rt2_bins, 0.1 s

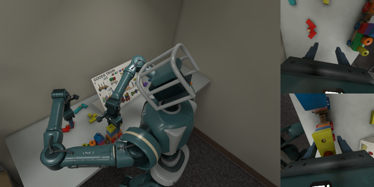R 313 71 99, 0 0 -100, 99 -16 0, 64. L 510 229 165, 0 0 -100, -98 20 0, 58. Base. Camera -111 532 938, 37 -65 -66, -83 -55 8

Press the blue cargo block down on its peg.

0 128 128 125 128 128 128 106 128 128 128 128 128 128 120 128 128 128
